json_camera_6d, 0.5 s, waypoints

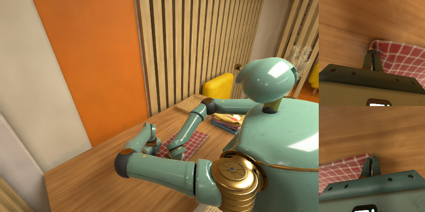R 73 352 792, -1 78 62, -70 44 -56, 5. L -30 309 880, 13 86 49, 69 -44 57, 6. Base. Camera 1477, -6 -87 -50
{"right": {"position": [0.073, 0.352, 0.792], "rotation": [0.717, 0.437, -0.543, -0.697, 0.443, -0.564], "gripper": 0.005}, "left": {"position": [-0.030, 0.309, 0.880], "rotation": [-0.710, -0.264, 0.653, 0.692, -0.437, 0.575], "gripper": 0.006}, "base": [0.000, 0.000, 0.000]}

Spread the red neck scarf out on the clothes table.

{"right": {"position": [0.077, 0.348, 0.794], "rotation": [0.716, 0.438, -0.544, -0.698, 0.431, -0.572], "gripper": 0.001}, "left": {"position": [-0.026, 0.306, 0.881], "rotation": [-0.709, -0.261, 0.655, 0.693, -0.425, 0.582], "gripper": 0.007}, "base": [0.000, 0.000, 0.000]}
